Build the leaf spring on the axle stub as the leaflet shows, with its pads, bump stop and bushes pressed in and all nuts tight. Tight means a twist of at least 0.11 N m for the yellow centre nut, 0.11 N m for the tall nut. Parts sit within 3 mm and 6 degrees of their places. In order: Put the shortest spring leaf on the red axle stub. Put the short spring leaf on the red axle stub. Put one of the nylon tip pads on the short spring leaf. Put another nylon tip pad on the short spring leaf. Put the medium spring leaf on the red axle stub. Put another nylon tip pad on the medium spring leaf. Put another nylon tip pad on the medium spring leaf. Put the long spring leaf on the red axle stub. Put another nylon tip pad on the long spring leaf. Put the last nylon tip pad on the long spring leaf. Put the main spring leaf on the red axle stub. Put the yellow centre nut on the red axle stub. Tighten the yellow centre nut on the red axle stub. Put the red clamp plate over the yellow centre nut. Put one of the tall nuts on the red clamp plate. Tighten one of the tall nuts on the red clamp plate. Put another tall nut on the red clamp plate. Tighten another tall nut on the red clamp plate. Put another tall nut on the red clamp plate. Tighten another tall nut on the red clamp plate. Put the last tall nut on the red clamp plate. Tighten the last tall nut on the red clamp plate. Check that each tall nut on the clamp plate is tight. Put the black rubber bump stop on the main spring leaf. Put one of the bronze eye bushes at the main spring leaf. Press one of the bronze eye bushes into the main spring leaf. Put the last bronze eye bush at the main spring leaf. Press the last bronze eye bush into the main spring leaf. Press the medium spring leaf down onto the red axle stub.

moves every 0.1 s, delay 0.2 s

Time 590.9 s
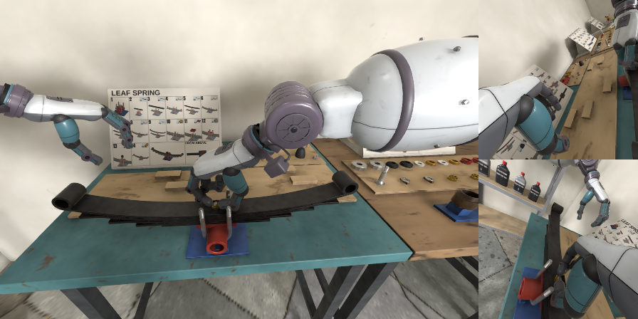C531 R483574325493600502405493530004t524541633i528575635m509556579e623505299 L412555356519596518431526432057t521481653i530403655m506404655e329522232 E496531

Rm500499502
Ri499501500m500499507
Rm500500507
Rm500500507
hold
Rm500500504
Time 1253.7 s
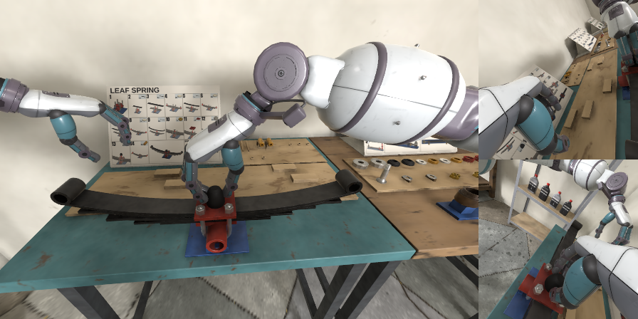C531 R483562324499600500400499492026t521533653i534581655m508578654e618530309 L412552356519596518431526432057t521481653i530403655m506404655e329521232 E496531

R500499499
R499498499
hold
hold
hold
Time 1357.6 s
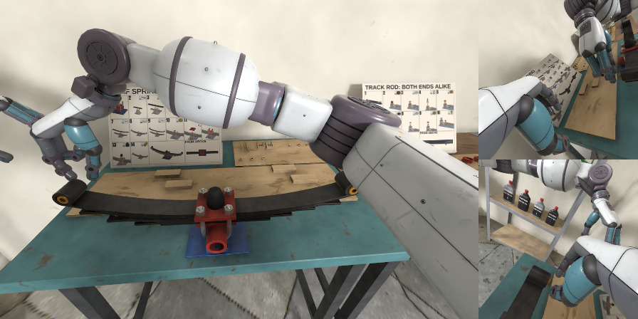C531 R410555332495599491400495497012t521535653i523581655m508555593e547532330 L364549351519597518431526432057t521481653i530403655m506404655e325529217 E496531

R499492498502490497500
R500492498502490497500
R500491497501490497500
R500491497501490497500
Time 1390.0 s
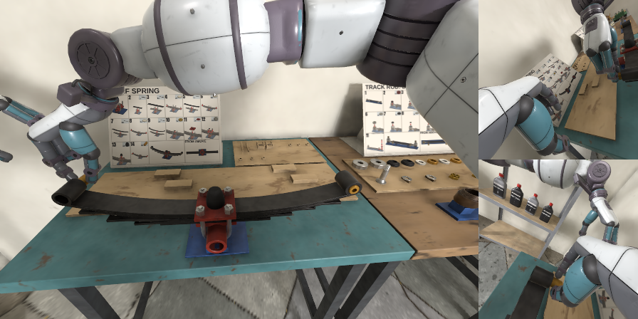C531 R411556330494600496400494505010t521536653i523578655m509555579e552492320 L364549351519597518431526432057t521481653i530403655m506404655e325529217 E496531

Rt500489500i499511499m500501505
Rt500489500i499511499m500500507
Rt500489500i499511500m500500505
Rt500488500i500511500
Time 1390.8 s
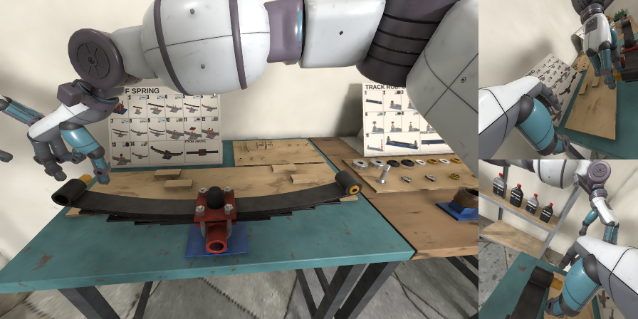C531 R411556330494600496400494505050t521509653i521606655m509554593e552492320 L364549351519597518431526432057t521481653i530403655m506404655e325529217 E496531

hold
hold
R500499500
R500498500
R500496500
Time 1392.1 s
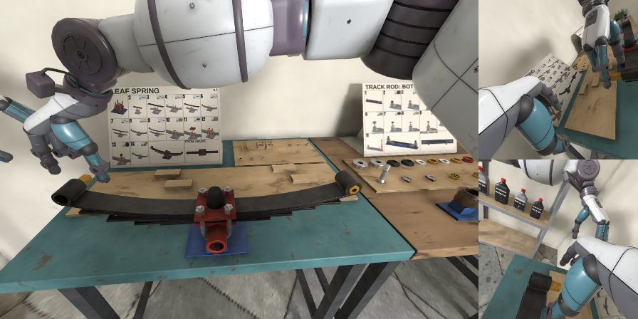C531 R411553329495600496403496522065t521499653i521616655m509554593e553489319 L364549351519597518431526432057t521481653i530403655m506404655e325529217 E496531

R500501498501518499500e495493497
R500502497501518499500e494497499
R499502496501518499500e492501501
R499502497500518499500e490503502
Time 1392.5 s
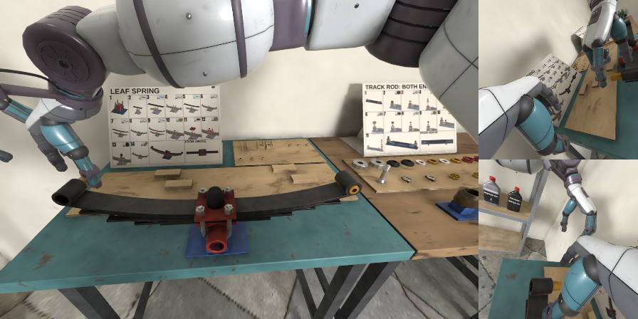C531 R411553328495600497412497547065t521499653i521616655m509554593e551485317 L364549351519596518431526432057t521481653i530403655m506404655e325529217 E496531

R500502498500518499500e490505502
R500502498500517499500e488508503
R500502497500517498500e486509504
R500502497501518498500
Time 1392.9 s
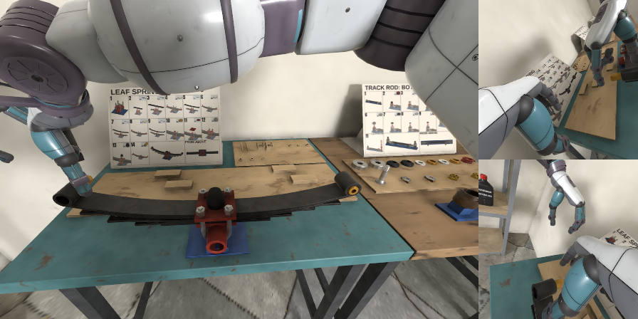C531 R411554327496600498427498569065t521499653i521616655m509554593e548487318 L364549351519596518431526432057t521481653i530403655m506404655e325529218 E496531

R499503497501518498500e482502500
R499503497500518498500e481509502
R499503497500518499500
R499503498500518499500
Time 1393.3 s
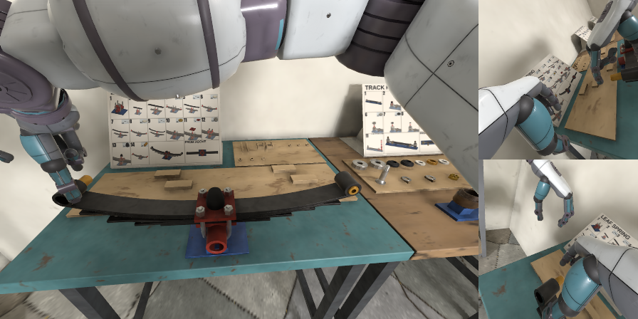C531 R411555326497600500447499585065t521499653i521616655m509554593e542489319 L364550351519597518431526432057t521481653i530403655m506404655e325530218 E496531

R500503497500518498500
R500504496500518498500
R500504497500517498500e478501497
R500504498500515498500e481513503
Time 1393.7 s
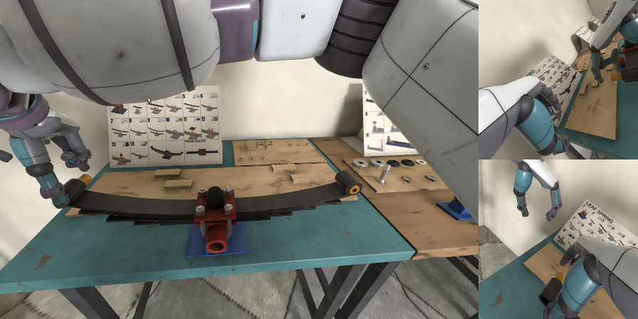C531 R411555325498600499472500596065t521499653i521616655m509554593e534488318 L364549351519597518431526432057t521481653i530403655m506404655e325529217 E496531

R500504499500512498500
R500504499500507499500
hold
hold
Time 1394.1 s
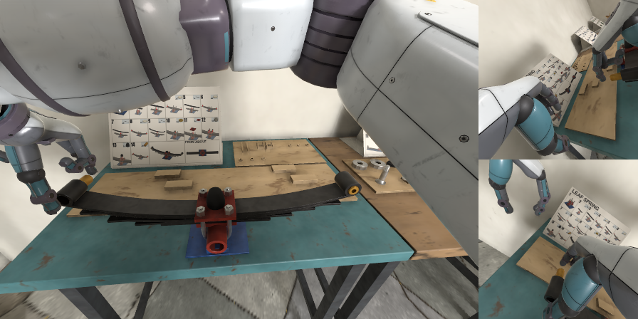C531 R411558324499600499493501600065t521499653i521616655m509554593e527492318 L364550351519597518431526432057t521481653i530403655m506404655e325529217 E496531

hold
Rt500501500i500499500
Rt500504500i500495500
Rt500505500
Rt500505500i500495500
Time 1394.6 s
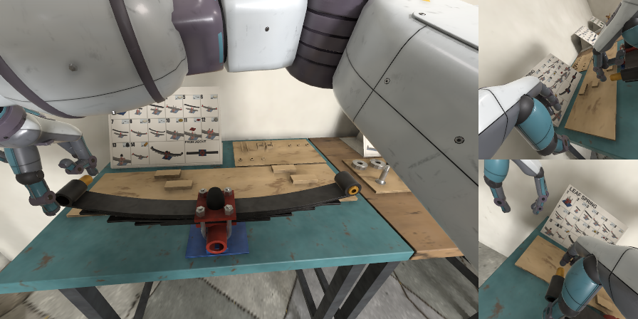C531 R411558324500600500496500600064t521500653i521615655m509554593e526492318 L364550351519597518431526432057t521481653i530403655m506404655e325530217 E496531

Rt500504500i500496500
Rt500502500
Rt500508500i500491500m500500498
Rt500502500i500499500m500500501
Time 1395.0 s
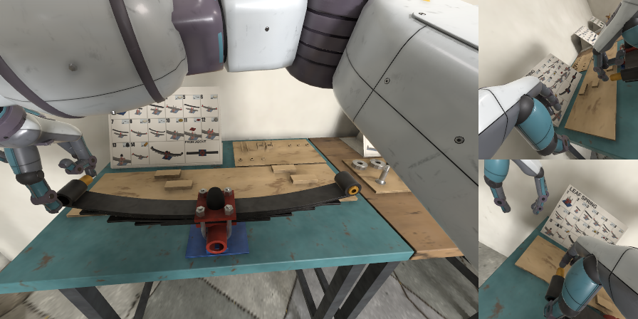C531 R411558324500600500496500600055t521505653i522609655m509554593e526492318 L364550351519597518431526432057t521481653i530403655m506404655e325530217 E496531

Ri500502500m500500501
R500500499
hold
hold
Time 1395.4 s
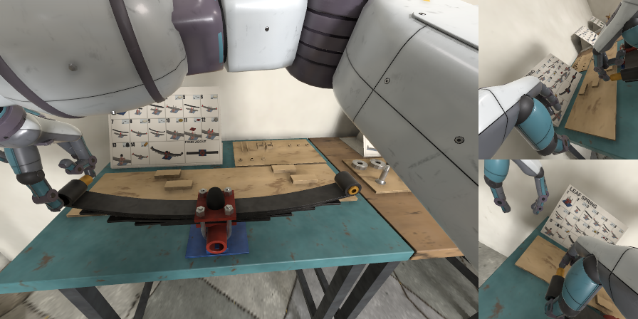C531 R411558324500600500496500600052t521508653i521607655m509554593e526492318 L364550351519597518431526432057t521481653i530403655m506404655e325530217 E496531

R500500499
hold
hold
hold
hold
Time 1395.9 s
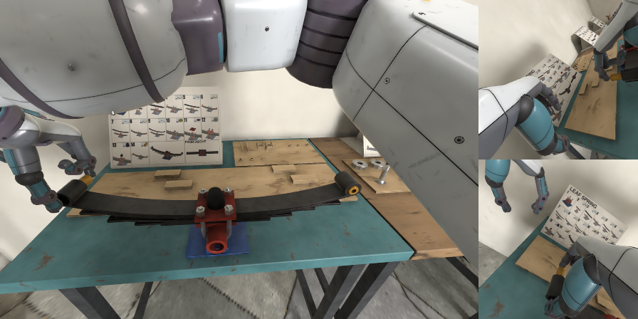C531 R411558324500600500496500600052t522508653i521608655m509554593e525492318 L364550351519597518431526432057t521481653i530403655m506404655e325530217 E496531

R500500499
R500500497
R500500497
R500500497
R501500497
hold
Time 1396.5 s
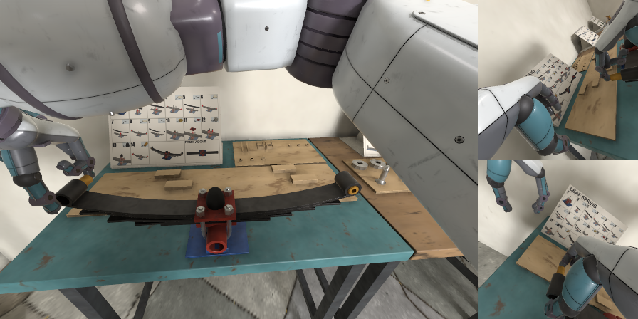C531 R411558323500600500496500600053t521508653i521609655m509554593e525492318 L364550351519597518431526432057t521481653i530403655m506404655e325530217 E496531

Ri500499500
hold
hold
hold
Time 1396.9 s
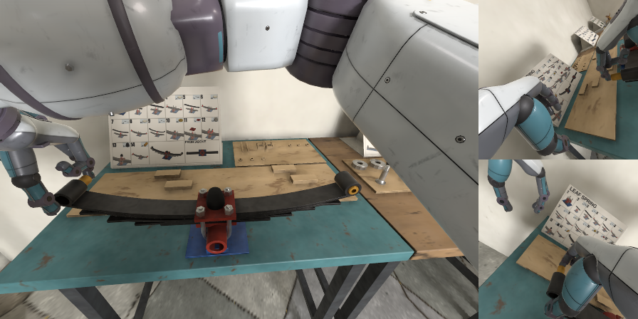C531 R411558322500600500496500600053t521508653i521609655m509554593e525492318 L364550351519597518431526432057t521481653i530403655m506404655e325530217 E496531

R500500499
R500500498
R500500498
R500500498
R499501499
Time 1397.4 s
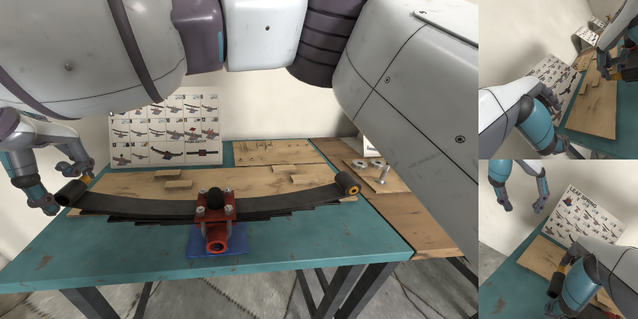C531 R411558322500600500496500600053t521508653i521608655m509554593e525492318 L364550351519597518431526432057t521481653i530403655m506404655e325530217 E496531

hold
R500500500
hold
hold
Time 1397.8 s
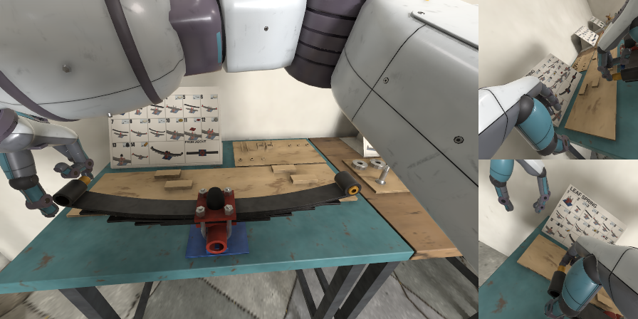C531 R411558321500600500496500600053t521508653i521608655m509554593e525492318 L364550351519597518431526432057t521481653i530403655m506404655e325530217 E496531

R500500499
R500500498
R500500497
R500500497
hold
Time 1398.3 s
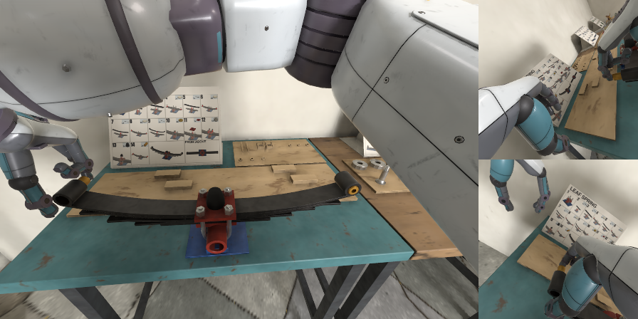C531 R411558321500600500496500600053t521508653i521608655m509554593e525492318 L364550351519597518431526432057t521481653i530403655m506404655e325530217 E496531

R500500499
hold
hold
hold
R500500499
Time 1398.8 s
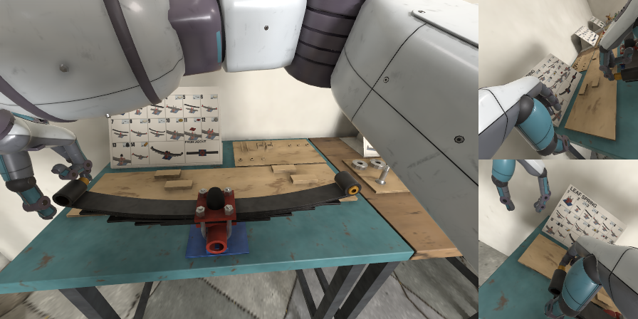C531 R411558320500600500496500600053t521508653i521608655m509554593e525492318 L364550351519597518431526432057t521481653i530403655m506404655e325530217 E496531

R500501498
hold
R500500499
R500500498
hold
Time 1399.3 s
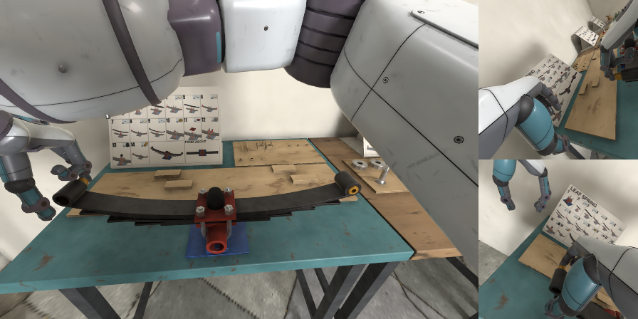C531 R411558319500600500496500600053t521508653i521608655m509554593e525492318 L364550351519597518431526432057t521481653i530403655m506404655e325530217 E496531

hold
hold
R500500499
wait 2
R500499499
